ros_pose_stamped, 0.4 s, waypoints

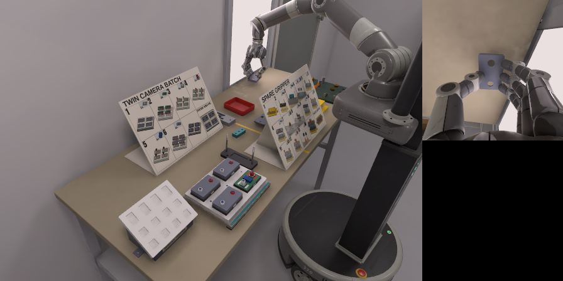R 767 -124 65, 0 0 -100, 95 31 0, 31, tips 0 -29 176, 30 25 178, 0 25 178, -30 25 178. Base. Camera -235 1160 739, 59 -55 -59, -68 -73 0
pose: {position: {x: 0.7670, y: -0.1243, z: 0.0647}, orientation: {x: 0.586, y: 0.810, z: 0.000, w: 0.002}}
gripper: {position: 0.0309}
thumb: {thumb_x: 0.0000, thumb_y: -0.0289, thumb_z: 0.1761}
index: {index_x: 0.0303, index_y: 0.0252, index_z: 0.1783}
middle: {middle_x: 0.0000, middle_y: 0.0253, middle_z: 0.1782}
ring: {ring_x: -0.0303, ring_y: 0.0253, ring_z: 0.1783}
base: {forward: 0.0000, left: 0.0000, turn_left: 0.000}

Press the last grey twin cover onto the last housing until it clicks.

pose: {position: {x: 0.7656, y: -0.1213, z: 0.0686}, orientation: {x: 0.587, y: 0.810, z: -0.001, w: 0.001}}
gripper: {position: 0.0159}
thumb: {thumb_x: 0.0000, thumb_y: -0.0202, thumb_z: 0.1735}
index: {index_x: 0.0303, index_y: 0.0215, index_z: 0.1774}
middle: {middle_x: 0.0000, middle_y: 0.0215, middle_z: 0.1773}
ring: {ring_x: -0.0303, ring_y: 0.0215, ring_z: 0.1774}
